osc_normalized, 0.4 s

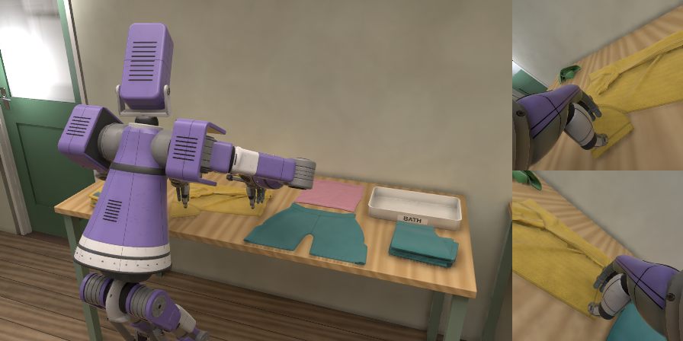R 483 -181 51, 4 1 -100, 99 14 4, 29, tips 15 25 124, 21 69 125, 4 70 125, -12 70 121. L 386 80 59, 2 1 -100, -88 -47 -3, 34, tips 15 -22 124, 21 -71 125, 4 -71 125, -12 -73 122. Base. Camera -992 -779 879, 85 34 -39, 36 -93 -1

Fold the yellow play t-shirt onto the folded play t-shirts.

[-0.004, 0.002, -0.134, 0.000, 0.000, 0.000, 0.36, 0.000, 0.000, 0.000, 0.000, 0.000, 0.000, 0.000, 0.000, 0.000, 0.000, 0.000, 0.000, 0.002, -0.001, -0.163, 0.000, 0.000, 0.000, 0.29, 0.000, 0.000, 0.000, 0.000, 0.000, 0.000, 0.000, 0.000, 0.000, 0.000, 0.000, 0.000, 0.000, 0.000, 0.000]
